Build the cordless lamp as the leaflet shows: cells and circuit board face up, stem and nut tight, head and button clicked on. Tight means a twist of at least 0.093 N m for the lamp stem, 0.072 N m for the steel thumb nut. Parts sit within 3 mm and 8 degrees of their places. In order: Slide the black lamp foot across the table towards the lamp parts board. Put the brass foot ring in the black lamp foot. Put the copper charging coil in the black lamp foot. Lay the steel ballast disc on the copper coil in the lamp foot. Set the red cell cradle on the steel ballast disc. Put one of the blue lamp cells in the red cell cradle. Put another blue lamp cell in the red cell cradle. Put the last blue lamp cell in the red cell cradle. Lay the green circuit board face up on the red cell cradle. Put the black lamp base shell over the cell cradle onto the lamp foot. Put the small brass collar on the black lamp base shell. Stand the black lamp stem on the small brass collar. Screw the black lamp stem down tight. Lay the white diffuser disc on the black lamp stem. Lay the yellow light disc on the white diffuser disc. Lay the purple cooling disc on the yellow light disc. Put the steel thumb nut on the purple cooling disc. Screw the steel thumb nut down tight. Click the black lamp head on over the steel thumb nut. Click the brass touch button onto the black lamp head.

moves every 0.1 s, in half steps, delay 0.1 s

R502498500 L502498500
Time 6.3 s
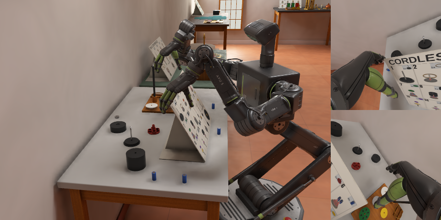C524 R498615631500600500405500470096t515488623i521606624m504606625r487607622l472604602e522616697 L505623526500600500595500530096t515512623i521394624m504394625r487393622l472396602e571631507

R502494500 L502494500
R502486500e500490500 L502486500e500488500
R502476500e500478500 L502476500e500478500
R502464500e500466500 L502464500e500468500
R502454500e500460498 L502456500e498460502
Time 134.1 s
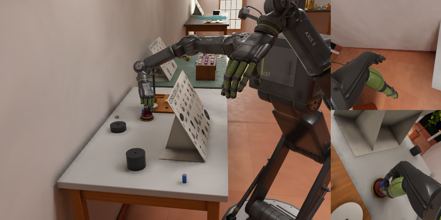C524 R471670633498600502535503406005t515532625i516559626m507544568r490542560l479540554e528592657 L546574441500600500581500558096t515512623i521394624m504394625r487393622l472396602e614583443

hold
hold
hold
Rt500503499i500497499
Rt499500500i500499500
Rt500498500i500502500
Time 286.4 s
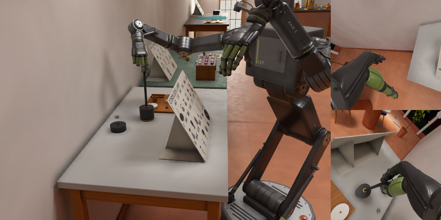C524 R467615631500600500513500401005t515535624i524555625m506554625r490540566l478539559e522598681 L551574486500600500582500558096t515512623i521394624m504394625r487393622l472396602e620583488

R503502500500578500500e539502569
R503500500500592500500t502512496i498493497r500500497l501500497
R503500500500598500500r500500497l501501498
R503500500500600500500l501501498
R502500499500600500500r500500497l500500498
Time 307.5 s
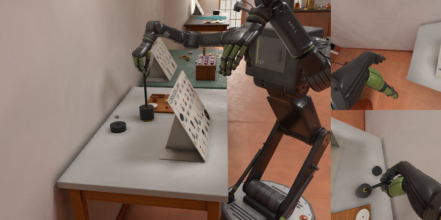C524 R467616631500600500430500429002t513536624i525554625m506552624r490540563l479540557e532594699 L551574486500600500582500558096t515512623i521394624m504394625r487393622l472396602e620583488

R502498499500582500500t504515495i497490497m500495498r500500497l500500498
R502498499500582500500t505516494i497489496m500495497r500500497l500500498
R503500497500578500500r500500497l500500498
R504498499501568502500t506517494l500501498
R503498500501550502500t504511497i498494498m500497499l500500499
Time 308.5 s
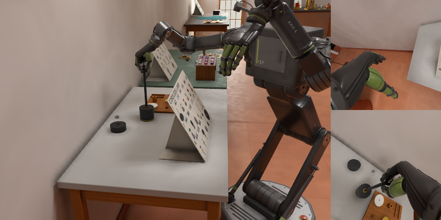C524 R467615631500600500401500513007t512533624i525556626m506554624r491540560l478540554e526598689 L551574486500600500582500558096t515512623i521394624m504394625r487393622l472396602e620583488

Rt503490500i499509500m500511501l500500503
Rt502497500m500505501r500500502
R503498500500482500500r500500502
R504498502500438500500r500500502l500500502
R504498502500402500500r500500502
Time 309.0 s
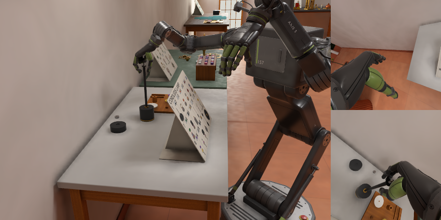C524 R467616630500600500400500502026t515526624i524567626m506566625r491540563l478540557e527598690 L551574486500600500582500558096t515512623i521394624m504394625r487393622l472396602e620583488

R504494502498394501500
R503494500498396501500r499501502l501499501
R500496500498398501500
R500498497497400500500t500501501i500496500m500498500
R502496499498428501500t500504501i500493500m500495500
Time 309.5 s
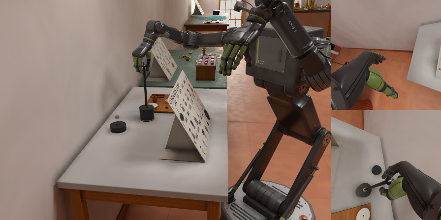C524 R467616631500600500440501420025t515527624i524567626m506566625r490540566l479539560e532594698 L551574486500600500582500558096t515512623i521394624m504394625r487393622l472396602e620583488

R504496499498466501500m500495500e489500486
Rt500506500i500493500m500495500
Rt500507500i500493500m500495500
Rt500506500i500493500m500495500
Rt500506499i500493499m500495500
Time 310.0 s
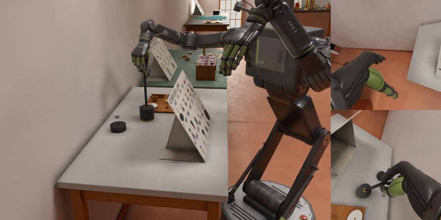C524 R467615631500600499461500408009t515534625i524557626m506559625r490540566l479539560e530595695 L551574486500600500582500558096t515512623i521394624m504394625r487393622l472396602e620583488

Rt500503499i499498499m500495500
Rt500501499m500494500
R501498502500514500500t501507498i498495498m500498499
R501500502501534502500t501514496i498491497m499497497r500500498l500500498
R503500500501556502500t501517495i498490497m499496496r500500497l501500497
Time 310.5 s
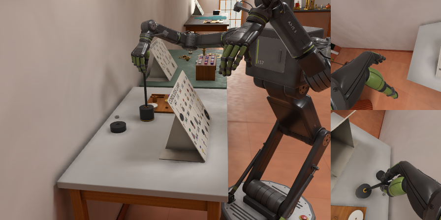C524 R467615631500600500454500411004t515535625i524555626m507554626r490540566l479539560e530595696 L551574486500600500582500558096t515512623i521394624m504394625r487393622l472396602e620583488

R504500499500572500500t502515495
R504500499500580500500t503515495i498490497m500495498r500500497l501501497
R502500499500582500500t505517494i497489496m500494497r500500497
R500500500500584500500t505518493m500493496l500500498
R502500499500582500500t505519493r500501497l500500498
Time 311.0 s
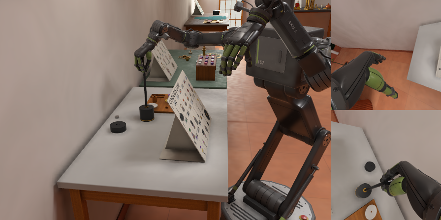C524 R467615631500600500408500460001t513537624i525553626m506554625r490540561l479540555e532593699 L551574486500600500582500558096t515512623i521394624m504394625r487393622l472396602e620583488

R502500499500574500500i497489495l500500498
R502498499500560500500t505517494i497490496m499494497r500500498
R503498497502540499500t502508498i499495499m500497499r500499500
R504498499502520499500t500499500i500501500m500501500r500499502l500500501
Rt500497500i500503500m500503500
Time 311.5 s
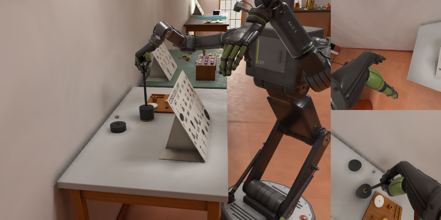C524 R467615631500600500401500512002t512537624i525553627m506554624r490540559l479540553e527597690 L551574486500600500582500558096t515512623i521394624m504394625r487393622l472396602e620583488

Rt501496500i501507501m500505500
Rt502490499i500514499m500512500r500500502l500500502
Rt503489500i499512499m500510501
Rt502495500i498507499r500500502
R504496499501494502500i499502500r500500502l500500502
